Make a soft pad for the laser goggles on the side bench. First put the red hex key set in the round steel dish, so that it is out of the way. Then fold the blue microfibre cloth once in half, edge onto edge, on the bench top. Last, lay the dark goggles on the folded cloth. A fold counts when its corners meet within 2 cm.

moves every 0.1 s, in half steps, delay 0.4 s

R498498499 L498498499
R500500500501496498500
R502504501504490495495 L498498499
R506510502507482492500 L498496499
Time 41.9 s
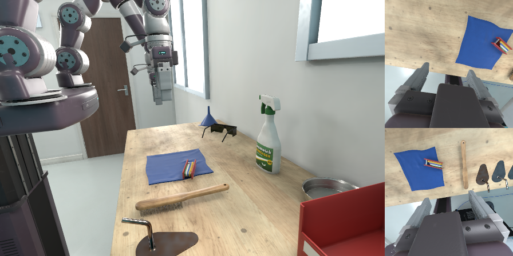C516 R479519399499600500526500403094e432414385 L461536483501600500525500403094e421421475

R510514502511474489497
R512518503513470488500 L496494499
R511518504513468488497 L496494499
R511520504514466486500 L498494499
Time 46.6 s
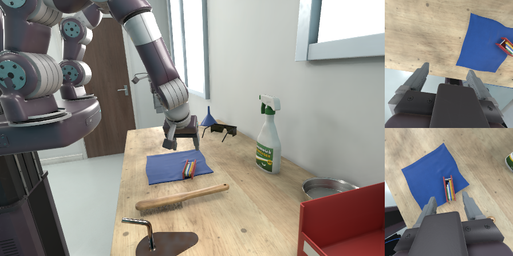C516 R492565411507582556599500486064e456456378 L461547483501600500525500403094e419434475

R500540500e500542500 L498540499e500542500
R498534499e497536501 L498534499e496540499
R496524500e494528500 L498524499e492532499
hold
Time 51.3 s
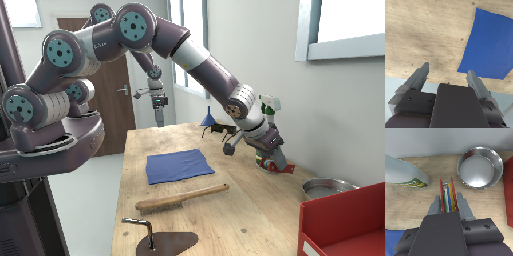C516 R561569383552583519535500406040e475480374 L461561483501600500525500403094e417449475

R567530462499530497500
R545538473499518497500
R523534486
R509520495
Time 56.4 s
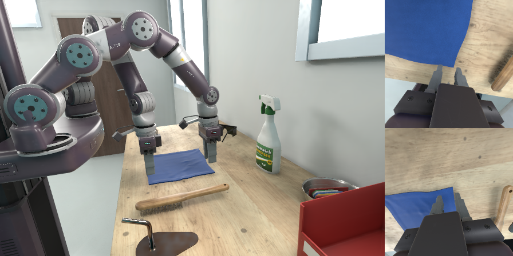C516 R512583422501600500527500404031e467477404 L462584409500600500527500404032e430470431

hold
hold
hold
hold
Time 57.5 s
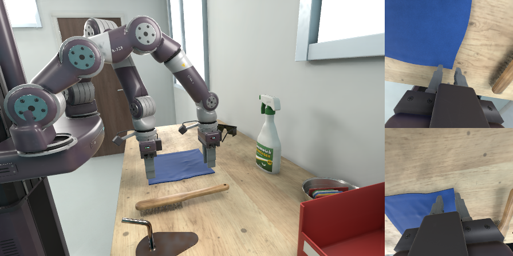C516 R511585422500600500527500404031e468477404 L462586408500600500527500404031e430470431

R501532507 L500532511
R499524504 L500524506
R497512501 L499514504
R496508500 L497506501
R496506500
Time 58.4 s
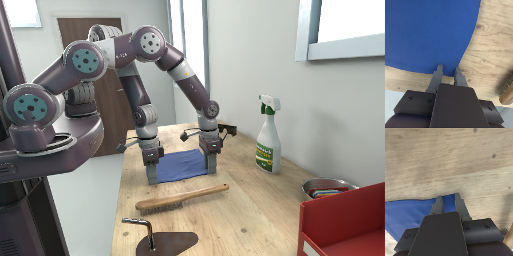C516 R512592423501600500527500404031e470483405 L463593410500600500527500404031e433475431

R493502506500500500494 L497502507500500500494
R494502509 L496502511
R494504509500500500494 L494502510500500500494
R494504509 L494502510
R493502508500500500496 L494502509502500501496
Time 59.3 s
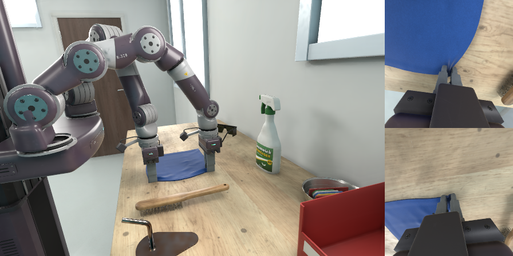C516 R512592425500600500528500404007e470483406 L462593412500600500527500404007e433475432

R496504505
hold
hold
hold
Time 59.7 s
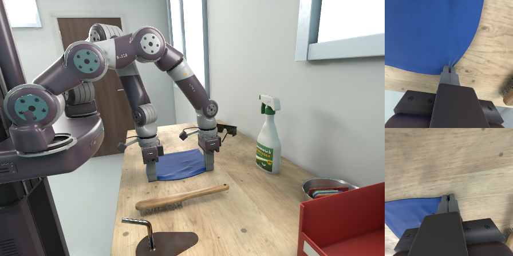C516 R511592426501600500528500404007e469483407 L462592413501600500527500404004e433474432

R494486509 L496484509
R493468517 L494466519
R491446533501500498495 L490444535
R488434547500500496500 L486434550
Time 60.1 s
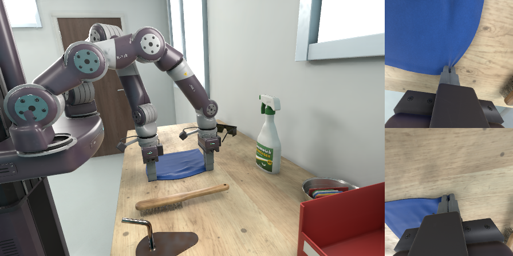C516 R511592427500600500528500404007e469483407 L462593414501600500527500404004e433474432

R483436564500500494500 L481436568
R479450578502500494500 L480448582
R480472587503500493500 L480472591
R482494588503500493500 L482496594
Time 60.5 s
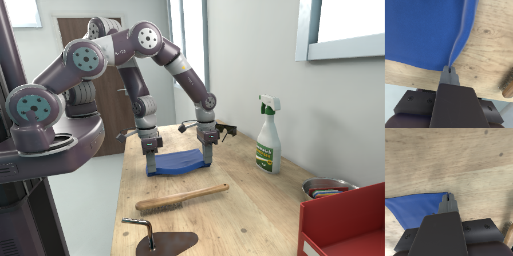C516 R510583433502600500528500404004e465477409 L460583420501600499527499404004e429465439

R482516581503500493500 L482518588
R483532573502500494500 L482534577504498501500
R484544560502500494500 L485542565
R487546549 L486546550502500501500
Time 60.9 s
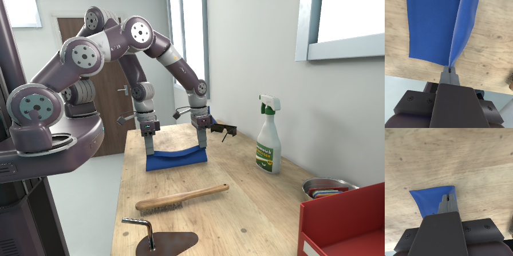C516 R506577450507600501527499404004e459476417 L457576438501600499527499404004e425458450

R490540535503500497500 L490542537
R493532523 L492534525
R496518509 L495518513
hold
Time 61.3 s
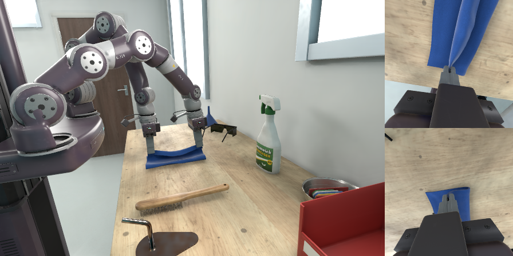C516 R504584463510599502527499404004e458484426 L454585452499600500528500404004e430462457

hold
hold
R498500499
hold
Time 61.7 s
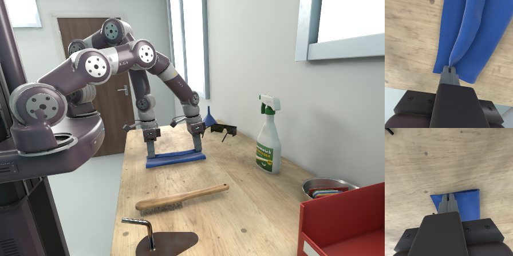C516 R503589466511599503527500404004e458487428 L453589456500600500527500404004e433465458

R498500499 L501500498
hold
R499500497
hold
hold
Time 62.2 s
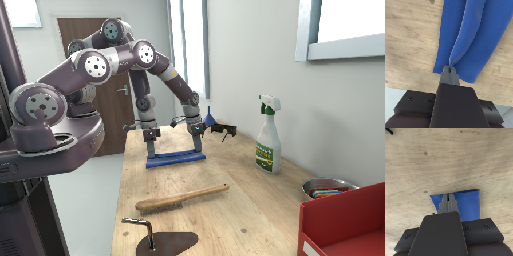C516 R503589466511599503527500404004e458488428 L453589455500600500527500404004e433465458

hold
R496500505500500500522 L498498506500500500522
R495498513500500500525 L495498513500500500525
R491498527 L491498527
R488492536500500500503 L488494536500500500503
R488470534 L489472532
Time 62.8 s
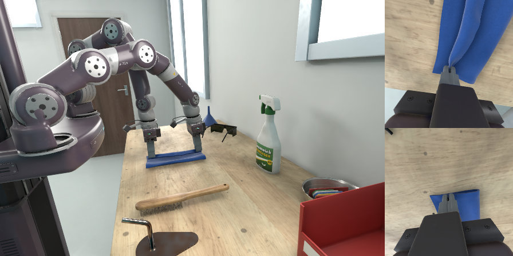C516 R503589466511599503527500404004e458488428 L453589455500600500527500404004e433465459

R491444522501500498503 L492446520500500500503
R496426505 L496426505
R498422495 L498422495
R501434492 L499436491502500501500
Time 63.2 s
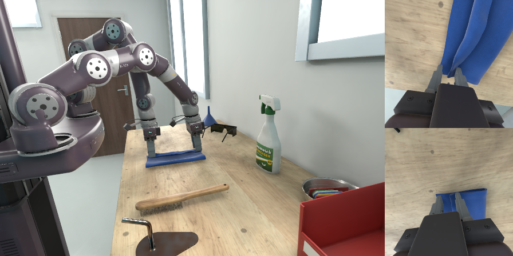C516 R501588472511599502527499404032e456489431 L452588462499600500527500404032e432463463

R502454494 L500456494
R501478496 L501478496
R501490498499500502504 L501490498500500500504
R499498497
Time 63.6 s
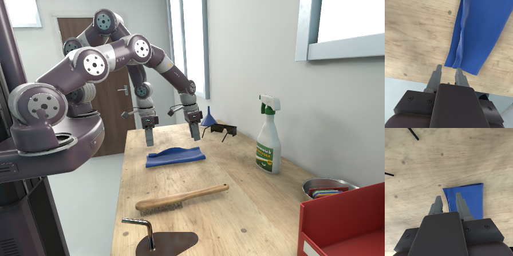C516 R501574473512599503527500404035e453480429 L451574463500600500527500404035e421453465

R497498497500500500497
L497500497500500500497
hold
hold
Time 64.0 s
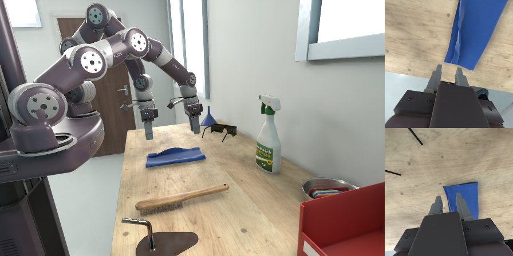C516 R501570473511599503527500404039e453479428 L452570462500600500527500404039e419451465

hold
hold
L498498499
hold
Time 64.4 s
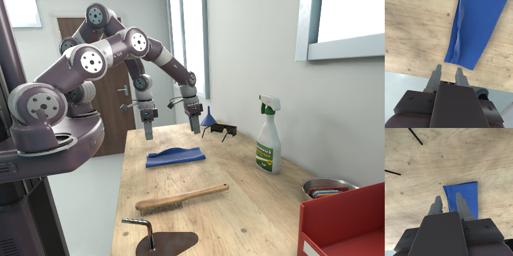C516 R501570473511599503527500404036e453479428 L451570462500600500527500404036e419451465

hold
R506494481 L502512484502500501490
R515490463 L506528464502500501473
R524486441 L509550439500500500500
R529482423 L511566429
R532478409 L506572447
R531476402 L502564473
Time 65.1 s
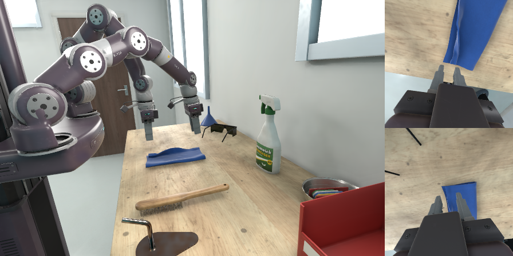C516 R503569469511599503527500404036e454477426 L452573459499600501527501404008e422453462

R524476402 L497540501
R521476401 L492514520499500497503
R519476400 L487502532501500498503
R518474402 L487498533500500500496
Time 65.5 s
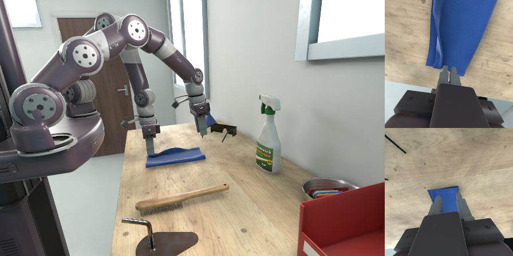C516 R509565452511599504527500404036e456470416 L454587449499600501528501404008e432464454

R518476406 L488496536
R515480414498500499500 L490494537
R512484434 L489494539
R507488455 L486492540500500500504
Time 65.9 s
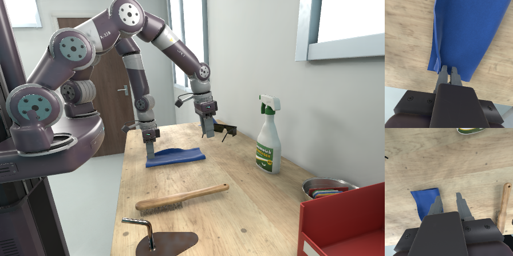C516 R514561432511599504527501404036e457464404 L452589454499600500527501404011e433465457

R503492477 L486486540
L487476538500500500523
L493448523
L496424505502500501509
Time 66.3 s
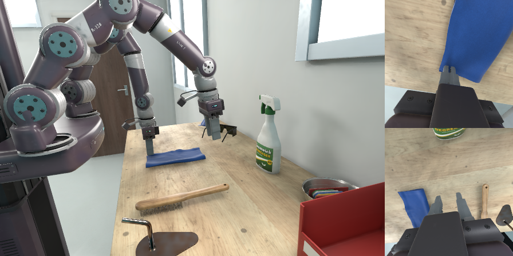C516 R517557417511599504527500404036e457460396 L450588462500600500527500404004e432463463

L500426496
L500446496
L499472497
L501490498500500500500
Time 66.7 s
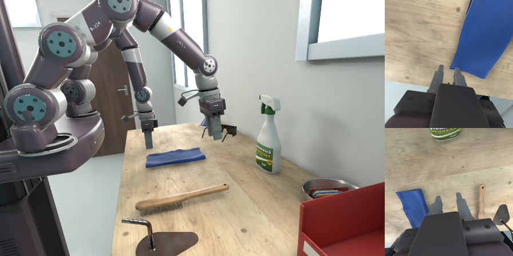C516 R517557417511599503527500404036e457460396 L449578467500600500527500404036e424455467

hold
hold
hold
hold
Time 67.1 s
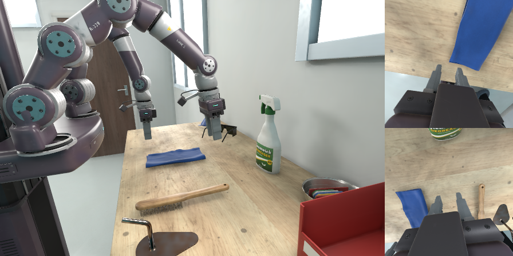C516 R517557416511599503527500404036e457460396 L449571467500600500527500404036e418451467

L496498500
R497498501
hold
hold
hold
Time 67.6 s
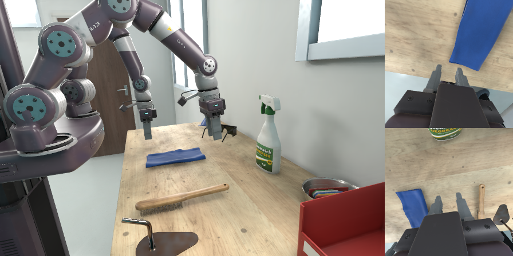C516 R517557416511599503527500404036e457460396 L449571466500600500527500404036e418451467

L514496514501496498500
L531494530502492494505
L553494550506488491500
L571492565506484490500
L582490574509480489500
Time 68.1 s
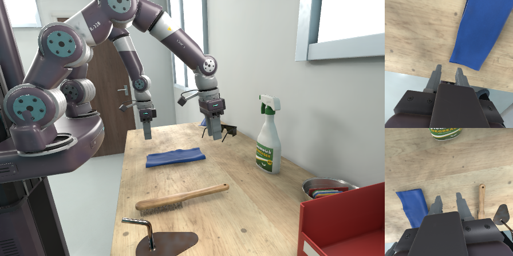C516 R517557417511599503527500404036e457460396 L449571467500600500528500404036e419451467

L585490577509480489500
R496498499 L586488580510480487500
L586488580510480487500
L586488580510480487505
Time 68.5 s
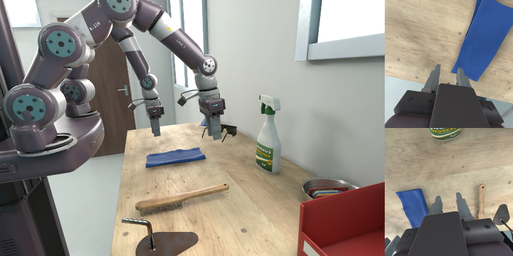C516 R517557417511599503527500404036e457460396 L461570478505600503537501407041e423453473

L586490580510478487504
L588488581510478485500
L586488580510480485500
L586488580509480484500
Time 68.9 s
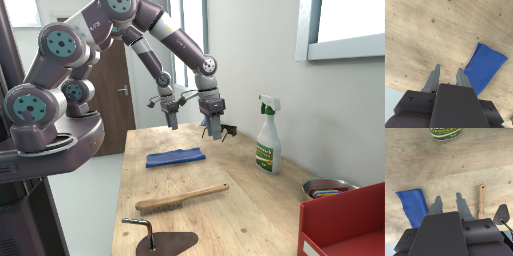C516 R516557417511599503527500404036e457460396 L479568495512599510550503413043e430458479

L586488580508480486504
L586490580510480487500
L584494579510480487500
L575512571509484489500
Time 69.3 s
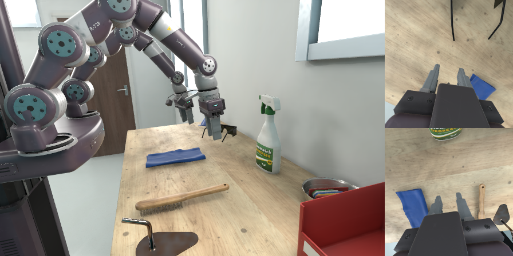C516 R516557417511599503527500404036e457460396 L497566511518597518563503422045e437466486

L562532560506488490500
L540542540506492491500
L519538518
L505522504
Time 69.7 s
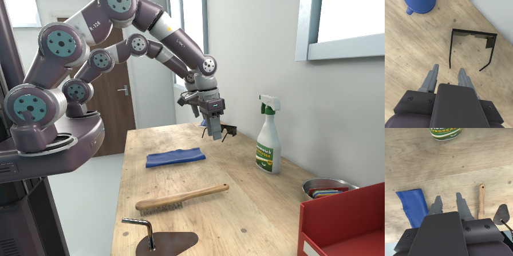C516 R516557417511599503527500404036e457460396 L515565528523594526573501432049e446479492

hold
hold
hold
L504512506500500500503
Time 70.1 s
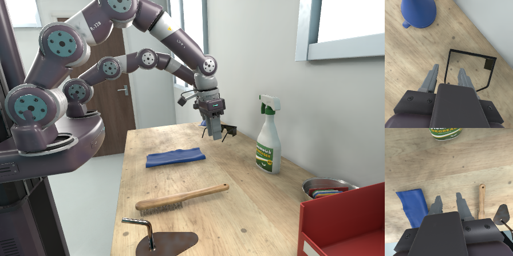C516 R517557417511599503527500404036e456460396 L522573535525592529576500435049e450489495

L511528515500500500488
L514544523
L516552524501502498479
L512546518
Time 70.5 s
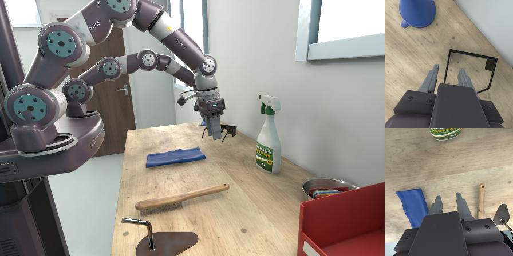C516 R516557417511599503527500404036e457460396 L522574535525592530576500435049e450490495

L508536512
L504518506
hold
hold
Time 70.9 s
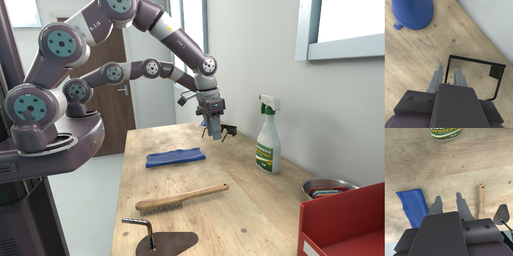C516 R517557417511599503527500404036e456460396 L525583540525592529576500435030e453502498

L497496497500500500470
hold
hold
L498498499
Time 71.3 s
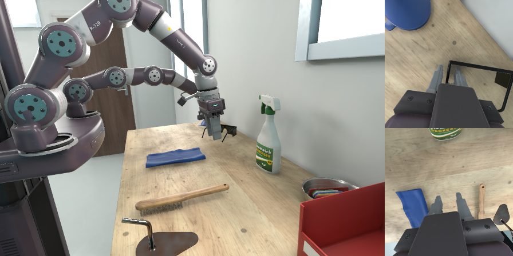C516 R516557417511599503527500404036e456460396 L527587541526592530576500435030e453506499

hold
hold
L494478493
L490454487500502500500
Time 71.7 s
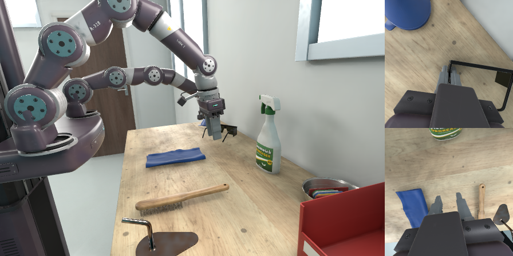C516 R516557417511599503527500404036e457460396 L527587541525592529576500435009e453506499

L478432469500506500500
L462426450500510500500
L445442428500514500500
L434468413499516502500
L429488404499518504500
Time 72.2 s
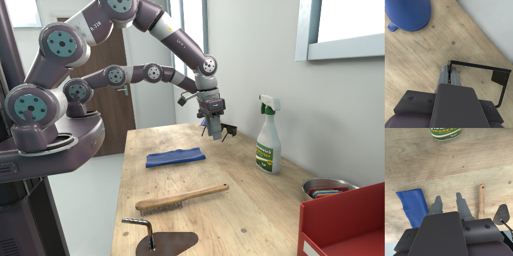C516 R517557417511599503527500404036e456460396 L526581540526592529575500434009e452496497

L429496404497520503500
L427498404497520501500
L427498402499520502500
L427498402499520502500
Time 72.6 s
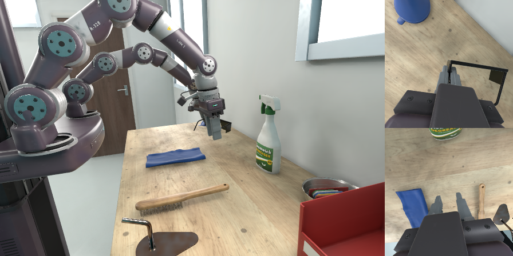C516 R516557417511599503527500404036e457460396 L515572525530592527568500426009e443476489

L427498402499520502500
L427500402499520502500
L429502404499520502500
L433514410497518501500
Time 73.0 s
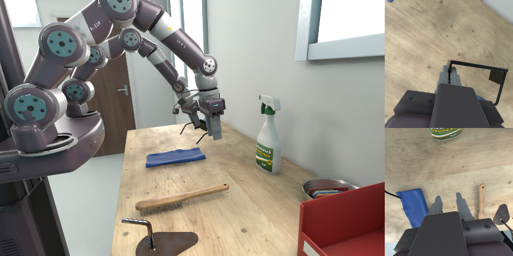C516 R516557417511599503527500404036e457460396 L501571505533592522556500417009e435466479

L439526421497516501500
L457536446497510501500
L477536471498506499500
L490524487
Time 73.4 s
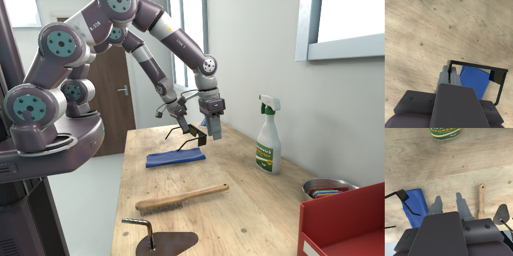C516 R516557417511599503527500404036e457460396 L487571485535592518544501410009e423463470

L495508496500502500500
hold
hold
L499512502
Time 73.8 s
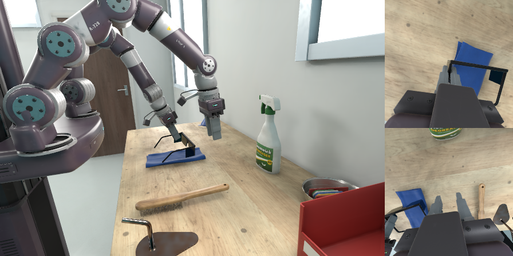C516 R516557416511599503527500404036e457460396 L480578475536592515538500407009e419468467

L499524502
L497526501
L498518499500498500532
L498510499
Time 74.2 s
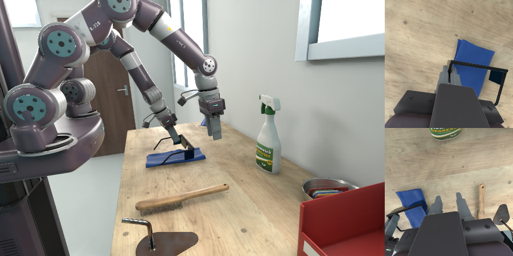C516 R516557417511599503527500404036e457460396 L480579475536592515537500407009e420469467

L498504499
hold
hold
hold
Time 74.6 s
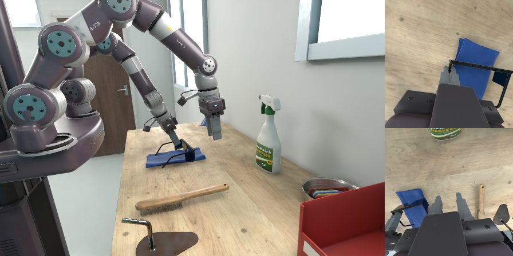C516 R516557417511599503527500404036e457460396 L480584475536592515538500408028e421473467

L492482499500500500503
L484464496500500500509
L476440490
Re502504501 L468424487500500500507e467428495
